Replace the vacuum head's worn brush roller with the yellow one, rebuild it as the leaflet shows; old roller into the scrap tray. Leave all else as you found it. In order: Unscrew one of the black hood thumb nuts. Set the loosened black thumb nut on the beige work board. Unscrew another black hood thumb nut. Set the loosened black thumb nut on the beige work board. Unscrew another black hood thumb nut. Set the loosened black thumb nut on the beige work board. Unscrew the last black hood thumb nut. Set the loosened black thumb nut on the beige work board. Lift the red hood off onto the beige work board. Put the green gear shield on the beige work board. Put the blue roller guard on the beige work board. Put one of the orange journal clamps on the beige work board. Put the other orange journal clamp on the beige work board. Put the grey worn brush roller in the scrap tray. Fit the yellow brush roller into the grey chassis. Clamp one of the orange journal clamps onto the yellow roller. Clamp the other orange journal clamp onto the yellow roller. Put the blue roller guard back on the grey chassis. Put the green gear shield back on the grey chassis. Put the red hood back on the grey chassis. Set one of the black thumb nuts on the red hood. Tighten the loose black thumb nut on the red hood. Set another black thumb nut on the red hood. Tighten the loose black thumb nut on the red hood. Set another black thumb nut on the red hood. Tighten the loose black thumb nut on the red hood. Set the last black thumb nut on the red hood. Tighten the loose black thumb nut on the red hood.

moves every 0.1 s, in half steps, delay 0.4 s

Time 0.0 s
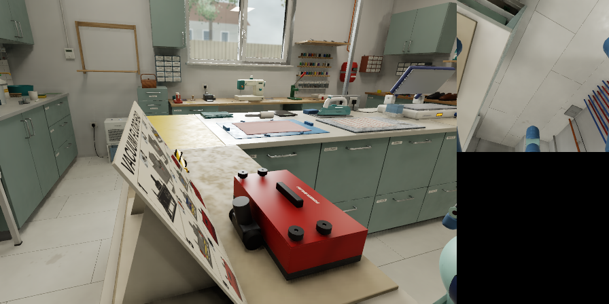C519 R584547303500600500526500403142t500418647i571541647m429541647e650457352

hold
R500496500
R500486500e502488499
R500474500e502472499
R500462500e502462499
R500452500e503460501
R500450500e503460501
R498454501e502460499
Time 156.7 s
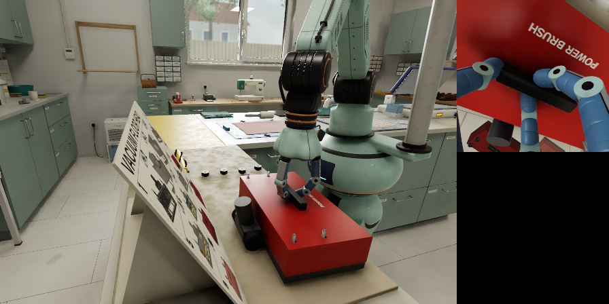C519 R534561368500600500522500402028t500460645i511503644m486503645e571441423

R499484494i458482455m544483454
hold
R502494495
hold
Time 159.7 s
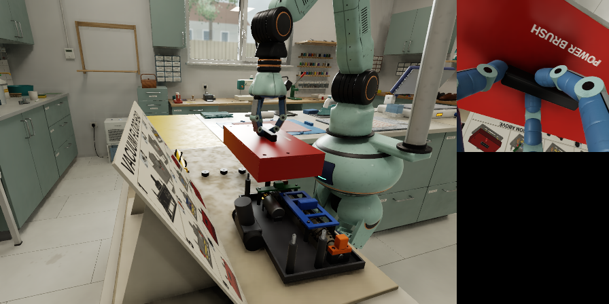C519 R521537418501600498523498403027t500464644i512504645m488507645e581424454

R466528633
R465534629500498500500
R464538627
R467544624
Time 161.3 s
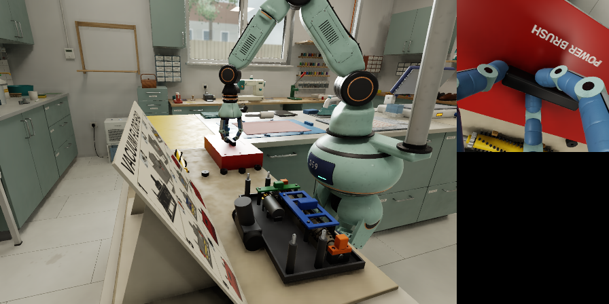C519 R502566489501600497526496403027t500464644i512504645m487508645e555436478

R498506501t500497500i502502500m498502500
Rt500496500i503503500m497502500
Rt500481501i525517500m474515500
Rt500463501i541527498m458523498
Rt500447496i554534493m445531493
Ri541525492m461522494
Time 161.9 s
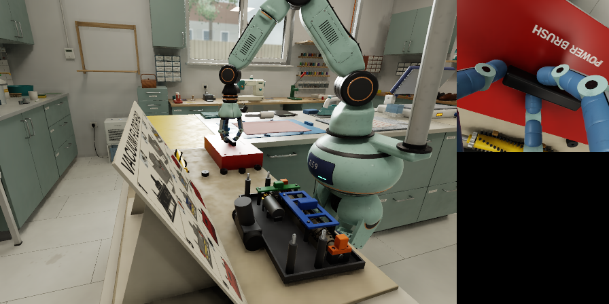C519 R502566489501600497526497403032t500462644i515506645m486509645e555436478

Rt500481495i512507500m489506500
Rt500498499i494496504m506496504
Rt500508504i489493505
Rt500511505m506497502
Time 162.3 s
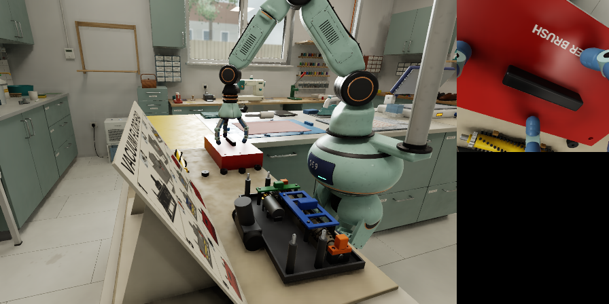C519 R502566489501600497526497403142t500409641i569540641m431540642e555436478

Rt500515505
Rt500519503
R501502497t500518503i496498501m504498501
R501500497t500525505i471484500m529483500
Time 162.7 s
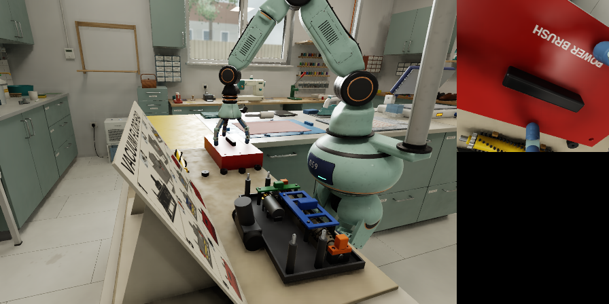C519 R502566489501600497526497403135t500414644i560535646m439535646e555436479

R501484497t500541503i450471491m550471491
R502468499t500545498i451472486m549471486
R500474500t500488497i525515500m475514500
hold
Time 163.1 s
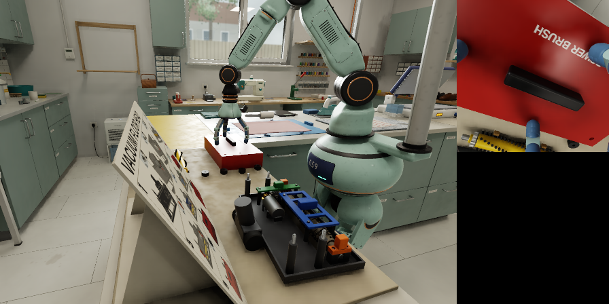C519 R502565489501600498525498403095t500434648i543525647m457525647e556436478

R500500500
Rm483510498
Ri506503499
hold
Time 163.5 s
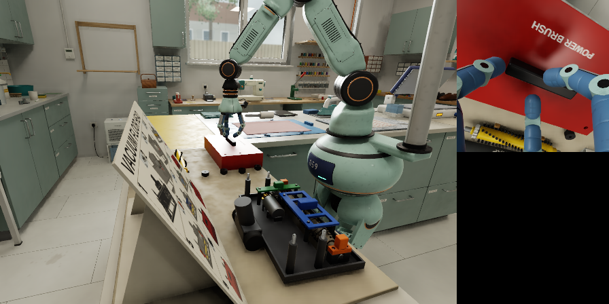C519 R502561489501600497526497403102t500437647i549529648m451528648e558434478

hold
hold
R513468459500482500500t500509500i495497500m506497500
R526438419501462502500t500514500i490494500m511494500
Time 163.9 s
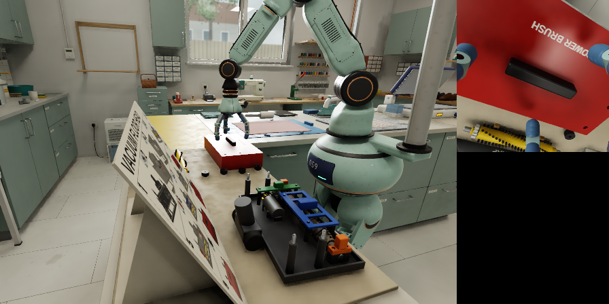C519 R502561489501600497526496403120t500432647i559534647m441534646e558434478

R532428399501454502500i490494500m511494500
R530434395500454500500i490494500m511494500
R529440391500454500500t500502500i490494500m511494500
R532446388498454501500t500503500i490494500m510494500
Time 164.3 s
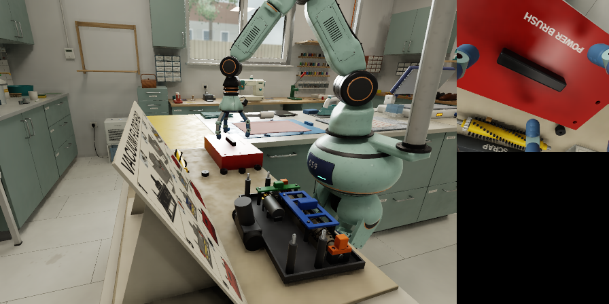C519 R506553478501600497542497409102t500443647i552530647m449530646e565429474

R535454386498456501500t500506500i490494500m510494500
R538460383500454500500t500508500i490494500m510494500
R536474382500454500500t500511500i490494500m510494500
R533488381497454499500t500512500i489494500m510494500
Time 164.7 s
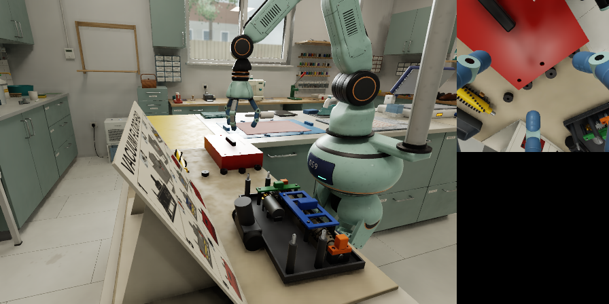C519 R511541457500600498567498426083t500446647i542524647m460524646e578423466

R532506379497454499500t500512500i489494500m510494500
R534522378500454500500t500512500i491495500m504497500
R533538385500454500500t500512500i495497500m504497500
R531550391498454501500t500504499i494496498m507496498
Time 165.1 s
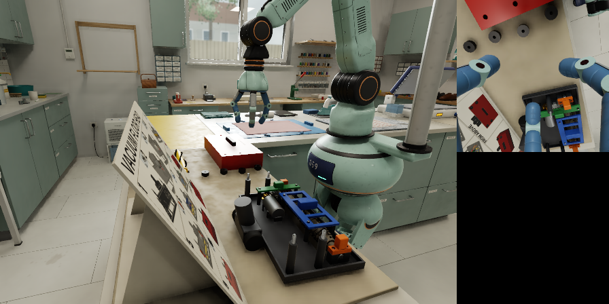C519 R519535432500600499588500453057t500459647i530517647m471517647e584422460

R528560398497456499500t500517493i477487488m525486488
R525568402497454499500t500506498i493496497m506497497
R517558429498456501500t500516494i483490490m515491491
R511540456498458501500t500495504i512507506m487507506
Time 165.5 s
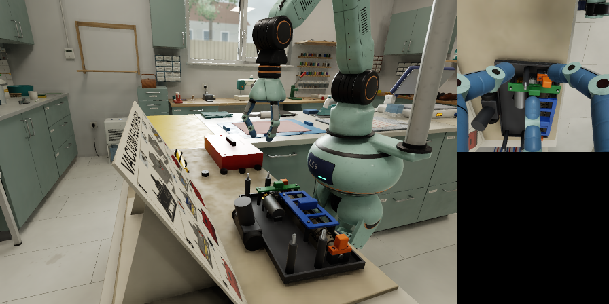C519 R526542408500600500599500485035t500472646i521512646m478512646e579425450

R507524477498474501500m488507506
R502512490498492501500
Ri506504502
R500502500500500500500
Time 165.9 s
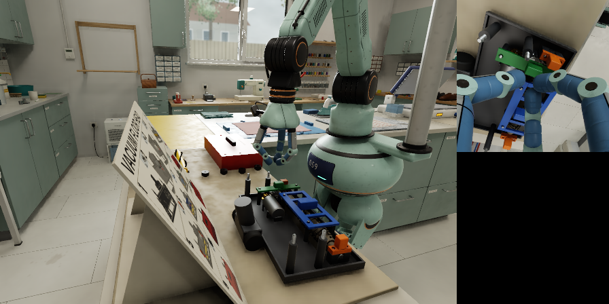C519 R531554392500600500598500518006t500485642i507504640m492504640e574432438

R500500500
hold
R500502500
R502516499
R502532499
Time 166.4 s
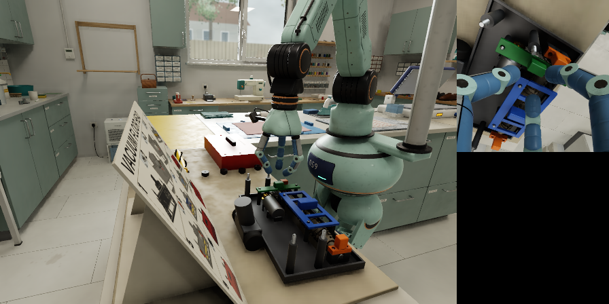C519 R531556390500600500598500522032t500476647i520512646m479512646e573432437

R502538499
R500536500
R500528500
R501518502
R500508500
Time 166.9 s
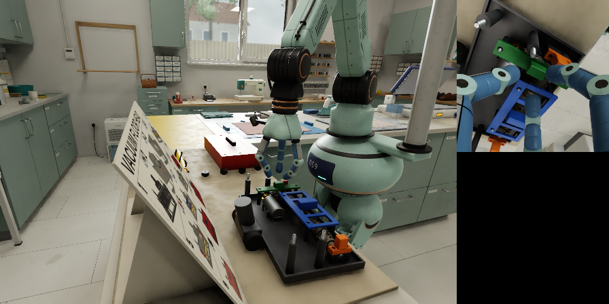C519 R531560390500600500598500522032t500476647i520512646m479512646e571435434

hold
hold
hold
Rt500505500i496498500m504498500
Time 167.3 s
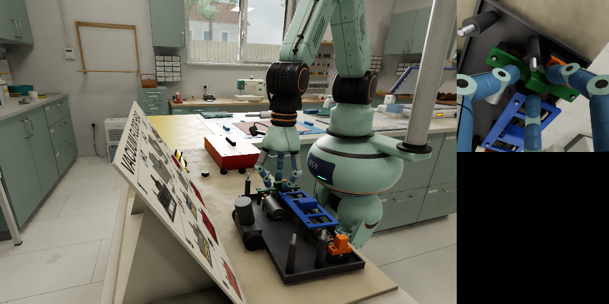C519 R531565390500600500598500522032t500476647i520512646m479512646e569437432

hold
Rt500505500i496497500
Rt500505500i496497500m504498500
Rt500505500i496497500m504498500
Rt500505500i496498500m504498500
Rt500505500i496498500m504498500
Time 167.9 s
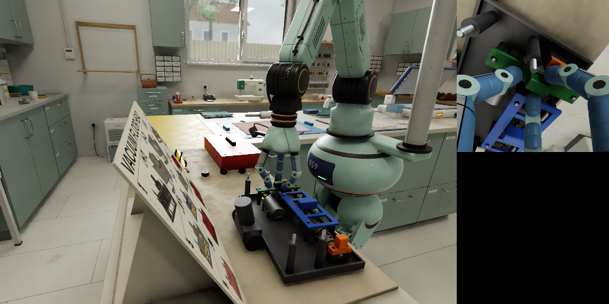C519 R531565390500600500598500522023t500481647i517510646m483510646e569437432

Rt500501500i499499500m501499500
Rt500504498i494496497m506497497
Rt500508495i488494493m511494493
Rt500510494i485492491m514492492
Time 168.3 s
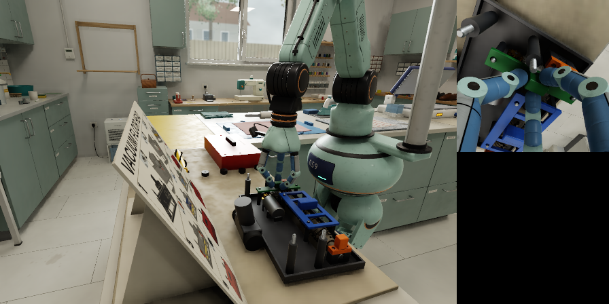C519 R531565390500600500598500522015t500486647i514508647m486508647e569437432

Ri486493492m513493493
hold
Rt500508496
R500496500
R500492500
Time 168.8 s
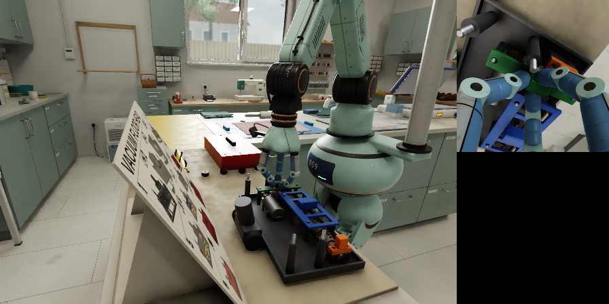C519 R531565390500600500598500522011t500489645i512507646m487507646e569437432

R502480499
R501462497
R499448498
R500446500
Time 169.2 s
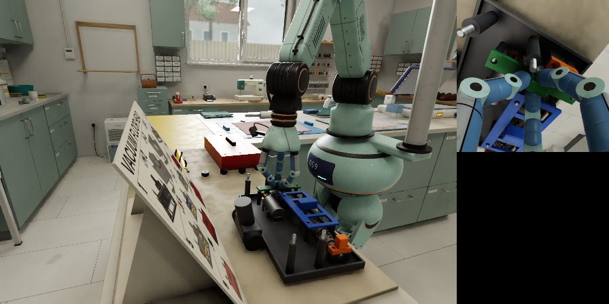C519 R531564390500600500598500522011t500489645i512507646m487507646e569436433

R500458500
R500480500
R500496500
hold
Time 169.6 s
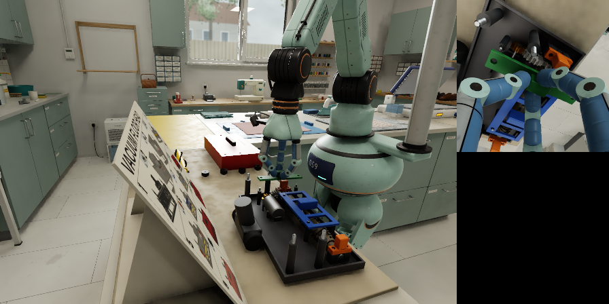C519 R531554390499600500598501522011t500489645i512507646m487507646e574432437

Ri486494492m513495493
R481494521500498500500
R446486561502496499500
R423494588502496499500
R417518595502496499500
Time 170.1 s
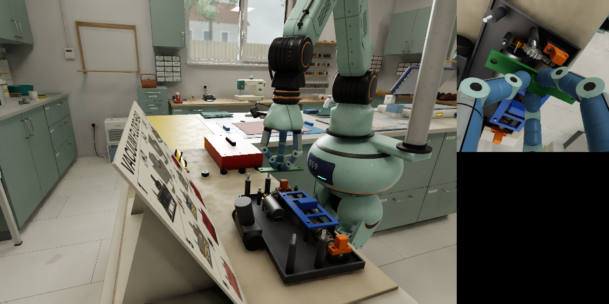C519 R531552390500600500598500522011t500489645i512507646m487507646e575431438

R419546590504496500500
R421566585504496500500
R429582577504496500500
R438598569503496501500
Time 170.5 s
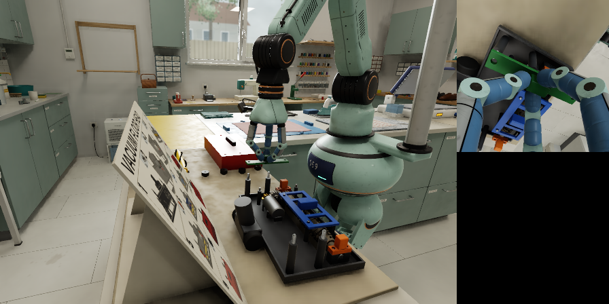C519 R517552406501600500597499525011t500489645i512507646m487507646e569432444

R457588547503496503500
R482560523
R498532505
R503518501
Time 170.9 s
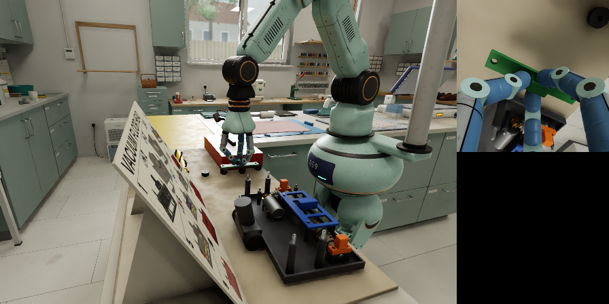C519 R502569422501600503596498527011t500489645i512507646m487507646e554441446

R500510500
R499504498t500507497i486495493m514496493
hold
hold
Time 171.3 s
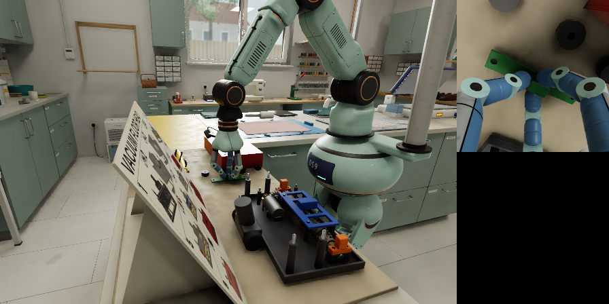C519 R500578426501600504596498528011t500489645i512507646m487507646e548447445

Rt500505497i489496494m510496495
Rt500502499i496499498m504499498
R500502500t500499500i501500500m499500500
Rt500497500i502501500m497502500
Rt500495500i504502500m496502500
Rt500486501i509506500m490506501
Rt500484501m492505501
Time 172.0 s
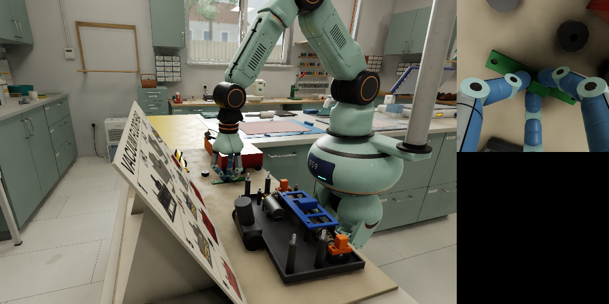C519 R500578426500600504596499528012t500488646i514507646m487508646e548447445

R500500500t500484501i505504500m495503500
Rt500489501m499501500
hold
Rt500497501
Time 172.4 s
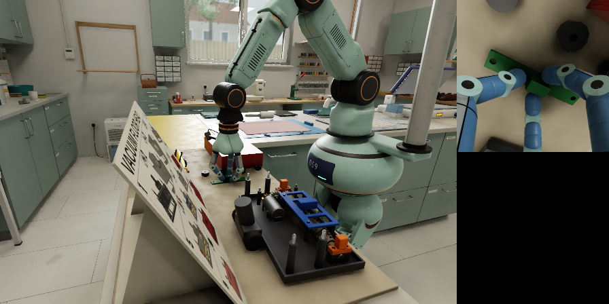C519 R500578426500600504596499528034t500475646i522512646m478513646e548447445

Rt500499501
Rt500501501
Rt500502501
Rt500502501
Rt500503500
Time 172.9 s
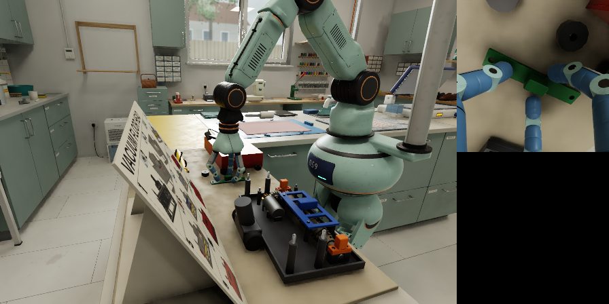C519 R500578425500600504596499528039t500469647i523513646m478513646e548447445

Rt500504500
hold
R500502500499500498500t500503500
R502502499
R502498499
R502480499
R503460497500506500500
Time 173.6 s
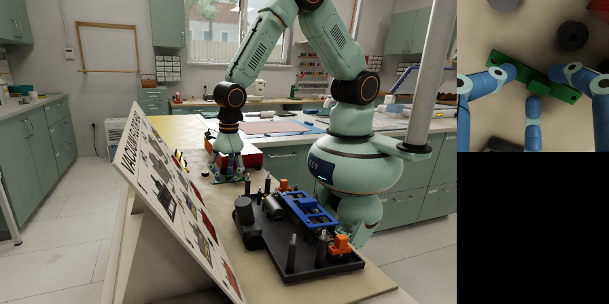C519 R500578425500600503596499528036t500474647i523513646m478513646e548447445

R517446479501540502500t500499500
R533444461501574502500
R543444448499592503500
R546450445499594503500
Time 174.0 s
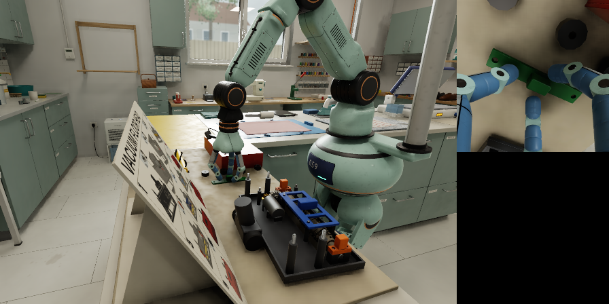C519 R500574425500600503596499527036t500475647i523513646m478513646e551444446

R547454442498594501500
R548458440498594501500
R551462436498598501500
R551466436498598501500
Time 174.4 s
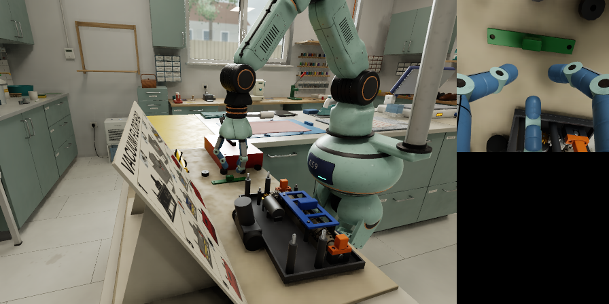C519 R509562415499600503594502465036t500474647i523513646m478513646e561437444

R551472436498596501500
R552476434498596501500
R552482434498596501500
R552488434498598501500
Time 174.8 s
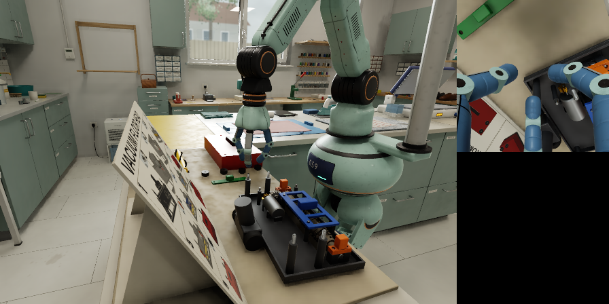C519 R518554404500600502556502417036t500474647i523513646m478513646e569432441

R552496434497594499500
R554504433497596499500
R554518435498596501500
R550528439498596501500
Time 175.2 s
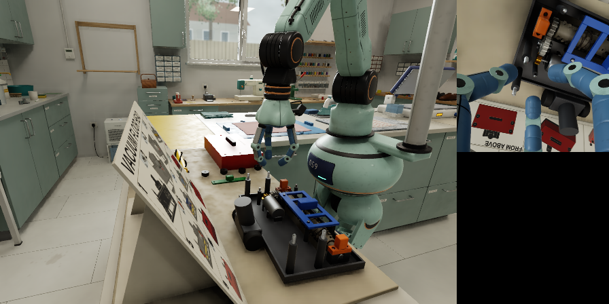C519 R529549389499600502488502401036t500474647i523513646m478513646e575431437

R542528451497596499500
R530524465497590499500
R518516481497556499500
R509508490498522501500
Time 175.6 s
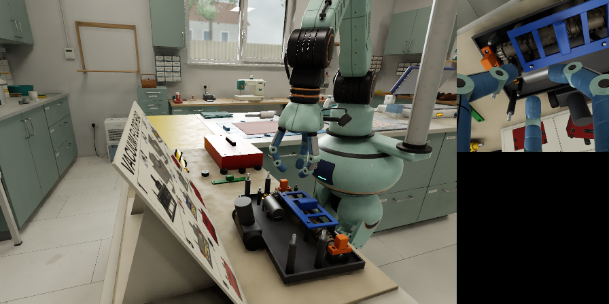C519 R542552374499600501421500439036t500474647i523513646m478513646e578434429

hold
hold
hold
R500514500
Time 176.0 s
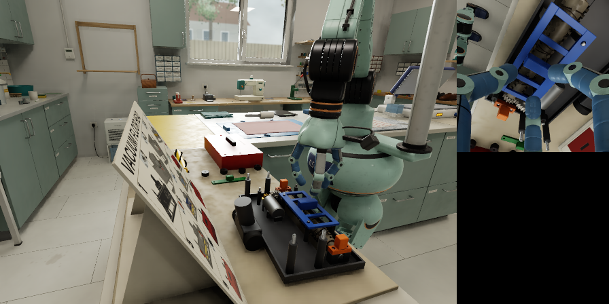C519 R546556369500600500402500478036t500474647i523513646m478513646e578436425

R500530500
R499538503
R499534503
R499526503
